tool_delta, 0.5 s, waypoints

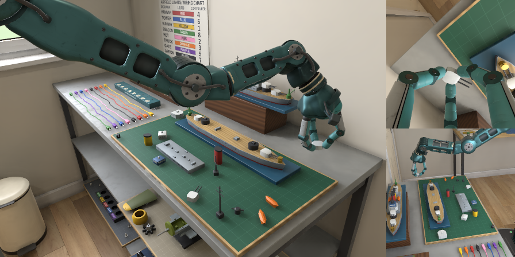R 307 391 649, 14 99 6, -85 9 52, 24, tips 0 -19 152, 18 11 152, -18 10 152. Base. Camera 491, -2 46 89, 100 5 0

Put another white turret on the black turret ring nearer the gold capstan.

R474530500502472622485t500502499i496498499m502499499
